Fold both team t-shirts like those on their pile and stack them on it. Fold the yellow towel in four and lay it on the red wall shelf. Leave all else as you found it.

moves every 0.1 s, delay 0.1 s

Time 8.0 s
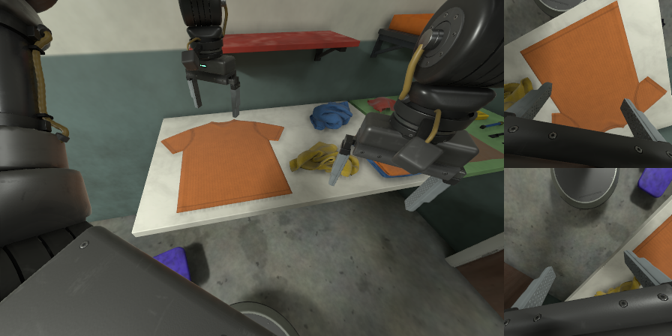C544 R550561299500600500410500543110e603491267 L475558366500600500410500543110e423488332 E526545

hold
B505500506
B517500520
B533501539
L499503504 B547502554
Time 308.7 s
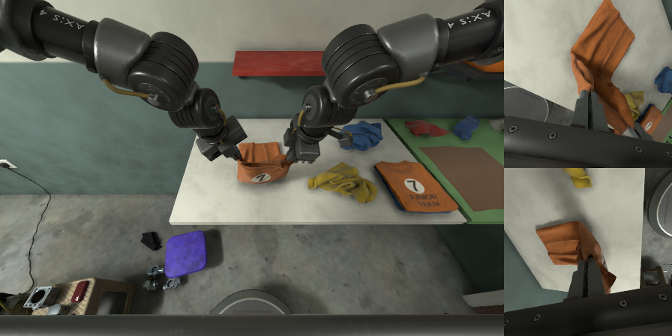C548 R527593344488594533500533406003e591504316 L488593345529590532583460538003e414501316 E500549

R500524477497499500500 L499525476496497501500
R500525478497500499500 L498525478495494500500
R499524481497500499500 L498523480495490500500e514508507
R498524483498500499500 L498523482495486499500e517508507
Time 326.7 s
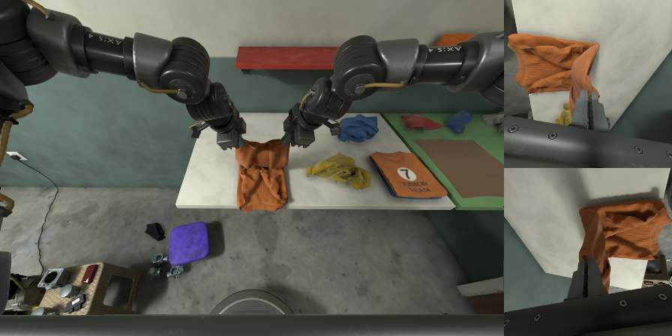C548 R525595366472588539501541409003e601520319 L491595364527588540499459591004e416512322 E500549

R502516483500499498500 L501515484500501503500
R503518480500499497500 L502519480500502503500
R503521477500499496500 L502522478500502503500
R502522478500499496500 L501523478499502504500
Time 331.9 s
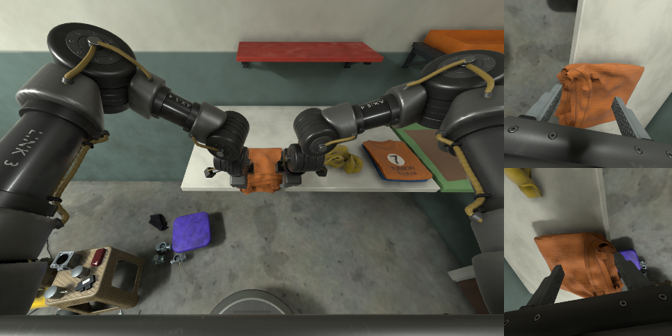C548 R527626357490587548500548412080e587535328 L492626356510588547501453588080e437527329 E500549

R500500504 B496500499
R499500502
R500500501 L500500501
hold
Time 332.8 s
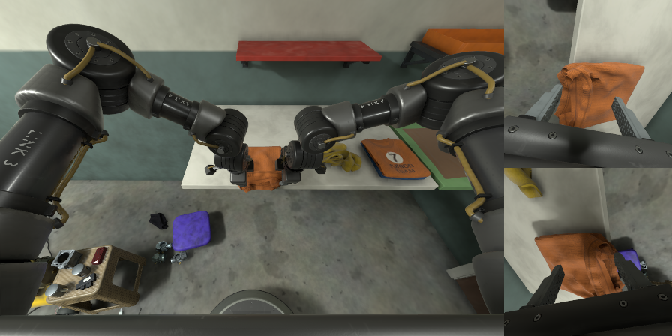C548 R526626359490587548501548412080e587536328 L492626358510588547501452588080e436528329 E500549

R502522501500498504500 L498523500500502495500
R501525500500497505500 L499525500501502496500
R501526499500498504500 L500525500501502496500
R501527499500498503500 L501526500e495522502
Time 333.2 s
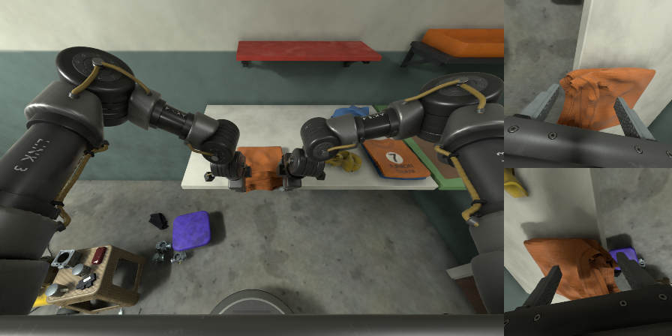C548 R527634359484587547501548412088e593544327 L491635358516587547500452588088e431536331 E500549

R500528500500499502505 L500527499500501498505e497522502
R499522500 L500521500e500516501
R499515499500500501500 L500516498500501499500
R499506495 L500507497
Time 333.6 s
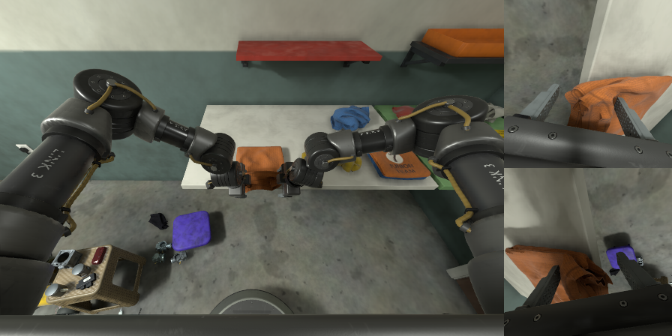C548 R527645359481586547501548412088e595553327 L491644358519586547500452588088e430544332 E500549

R500502492501499501497 L499503493500500498497
R500500488501499502500 L499500489
R500501485501499502500e506500499 L499501485501501498500
R500500484501499502500e505500498 L500500484
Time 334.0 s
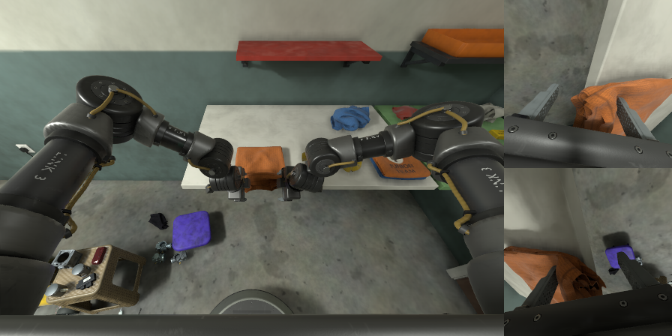C548 R527646356479586547501548413090e597556326 L491646356521586547499452588090e429546332 E500549

R499499485501499502500 L499500484501501498500
R499500487 L499500487
R499500491 L499501491500501499500
L500501495
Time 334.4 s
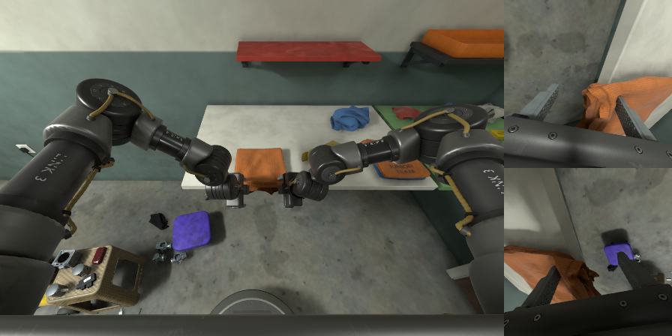C548 R527647351477584548500550413090e599557325 L491647350523584548499451587090e428548332 E500549

hold
R500500499
hold
hold
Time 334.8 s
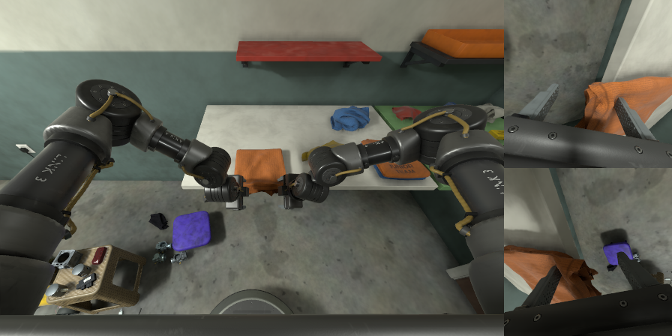C548 R527647350477584548500549413090e599557325 L491647349524584548500451587090e427548332 E500549

hold
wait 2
R500495500
R501490501
R502483503
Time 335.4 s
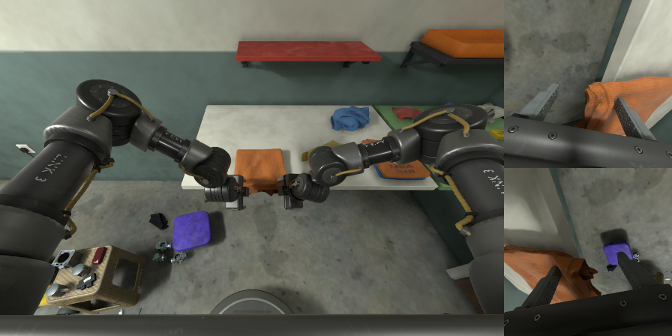C548 R527646349476584548500550413090e598556325 L491647349524585548500451587090e427548332 E500549

R503481506
R505487513
R507498518
R507510516
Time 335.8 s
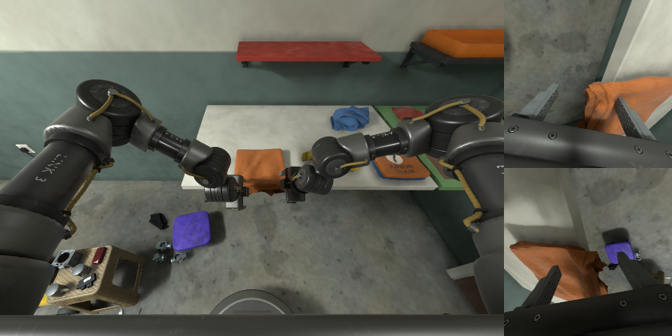C548 R528640352477585548500549413090e600551325 L491647349524584548500451587090e427548332 E500549

R505518507e505513498
R502520500e501516498
R500516497e501512500
R500509494e501508499
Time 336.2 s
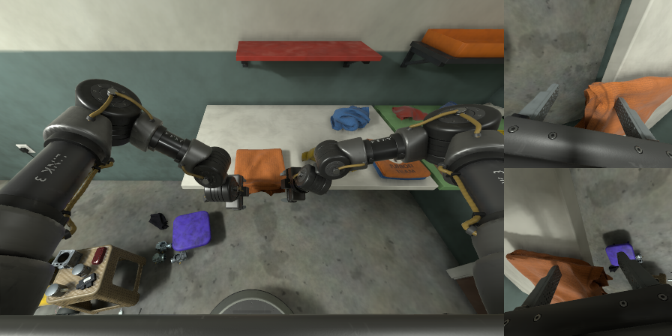C548 R530646356477585548500549413090e602555324 L491647349524585548500451587090e427548332 E500549

R500504491e501503500
R500500488e502502500
R500500487e500501500
R500500490e502500501
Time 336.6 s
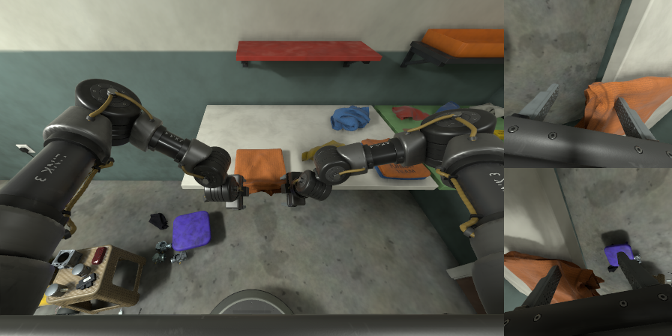C548 R530648353476585548500549413090e602558324 L491647349524585548500451587090e427548332 E500549

R500500494
R499501496
hold
hold
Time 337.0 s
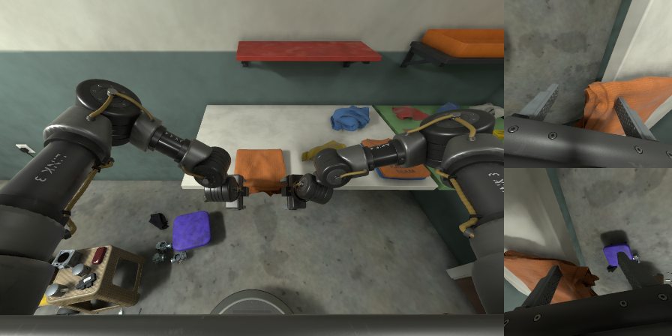C548 R530648350477584548500549413090e602558324 L491647349524585548500451587090e427548332 E500549

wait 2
R500499501502499502503 L500500501502501499503
R499499502505498503494 L500500502505502497494e488509500
R499499503507497504500 L499500504507503496500
R498498504509496505488 L499500505509504495486e472522496
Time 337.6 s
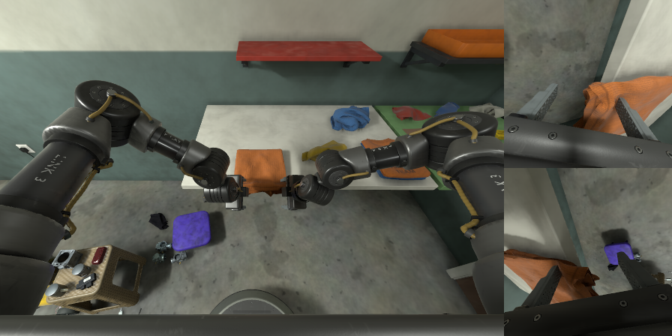C548 R530648350474583550500552414091e604559323 L491647350525583550500448586093e426549332 E500549

R498497505509495506500 L499500505510504494500e469525494
R498497505510495506494 L500500504510504494494e465529493
R498496506510496506500 L501498505510504494500e465531489
R499497505511496506490 L501499505510504494490e465533487
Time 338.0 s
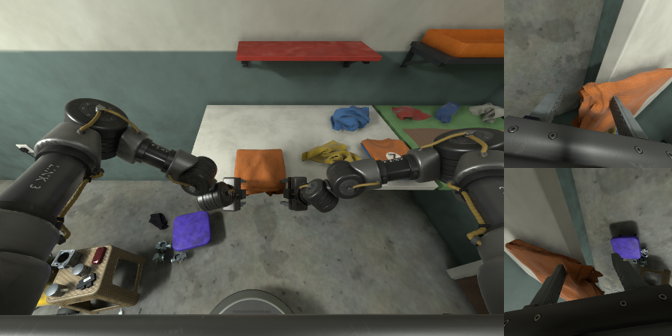C548 R529647352467576556501560420073e613566317 L491647351533575557500440580073e415557330 E500549

R500497507511497505500 L500498507511503495500e470532486
R500498508512497503490 L499496508512503497490e476530486
R500497509512497503500 L500496508512503498500e481530486
R500497508512498502488 L500496508512503498488e487527488
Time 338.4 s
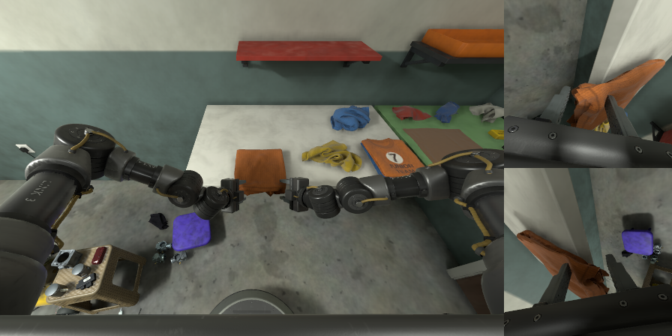C548 R528646355459563566501572431053e619574311 L491646354540563566500428569053e404570325 E500549

R500495507508499502500 L500496508508501498500e492517492
R500495506504499501490 L499495507504500498490e496505497
R500493505502500501490 L500493507502500499490
R500494503501500500490 L500493505501501500490
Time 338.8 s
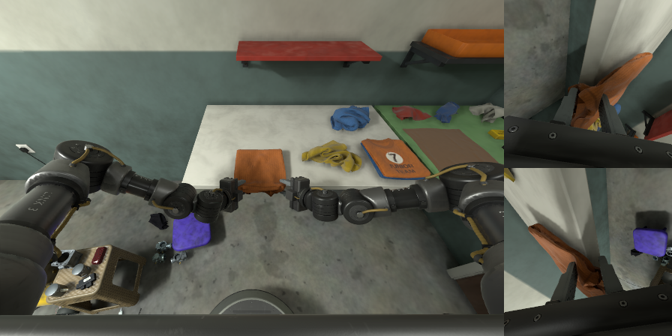C548 R528644357456555571500579439030e620579308 L491645357543555572500421561031e400576322 E500549

R499495502500500500490 L501493504500500500490
R499496503500500500490 L501495502500500500490
R499496502500500500490 L501496503500500500490
R500497502500500500490 L501497503500500500490
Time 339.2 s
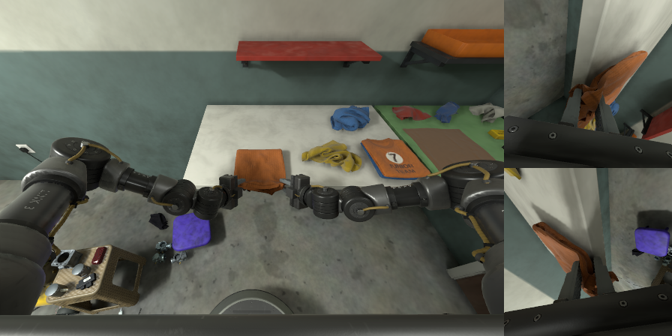C548 R528642359456554572500580440021e621578308 L491642358543555572500421561022e400574322 E500549

R500498501500500500490 L500497503500500499490
R499499501500500500490 L499498502500500500493
L499499501500500500494
R499499500 L500500501501500500494
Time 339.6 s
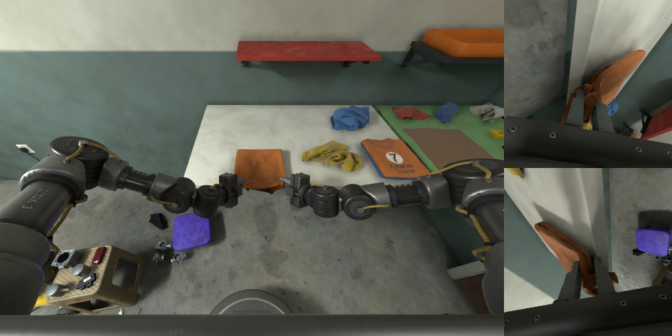C548 R528641359456554572500580440021e621577308 L491641359543555572500421561013e399574322 E500549

R500500500500500500495
R501499500499500500494 L500500500500500500500
R501495500498500500500 L500496500498500500500
R501491500497500500500 L500492500497500500500
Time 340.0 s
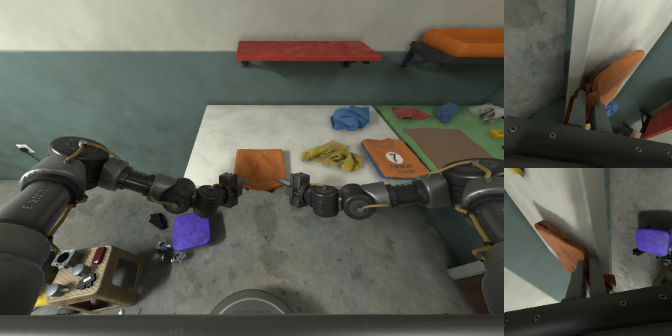C548 R528641359456555571500580439007e621577309 L491641359543554572500420560009e399574322 E500549

R500487500496500500500e500478507 L500487500495500500500
R500484501494500500500 L500485500494500500500
R499481502493500500500 L499482501493500500500
R499482502493500500500 L499482501493500500500
